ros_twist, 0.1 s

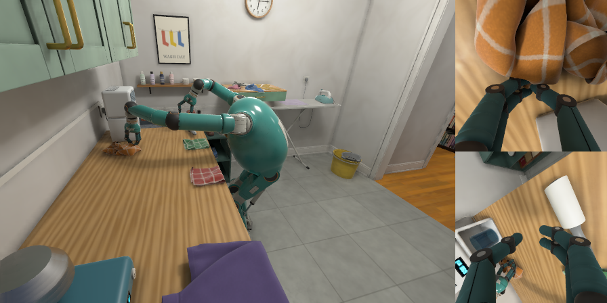R 490 -109 1016, 50 9 -86, -86 1 -50, 27, tips 0 -23 145, 12 21 147, -12 21 147. L 714 212 899, 16 -4 -99, 99 4 16, 0, tips 0 6 147, 12 -6 147, -12 -5 148. Base. Camera 47 1296 1433, 7 -89 -44, -100 -9 3

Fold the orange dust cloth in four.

right_twist: {linear: {x: 0.000, y: 0.000, z: 0.000}, angular: {x: 0.00, y: 0.00, z: 0.00}}
right_gripper: {position: 0.027}
right_thumb: {thumb_x: 0.000, thumb_y: 0.000, thumb_z: 0.000}
right_index: {index_x: 0.000, index_y: 0.000, index_z: 0.000}
right_middle: {middle_x: 0.000, middle_y: 0.000, middle_z: 0.000}
left_twist: {linear: {x: -0.005, y: -0.035, z: 0.009}, angular: {x: 0.00, y: 0.00, z: 0.00}}
left_gripper: {position: 0.000}
left_thumb: {thumb_x: 0.000, thumb_y: 0.000, thumb_z: 0.000}
left_index: {index_x: 0.000, index_y: 0.000, index_z: 0.000}
left_middle: {middle_x: 0.000, middle_y: 0.000, middle_z: 0.000}
cmd_vel: {linear: {x: 0.000, y: 0.000}, angular: {z: 0.00}}
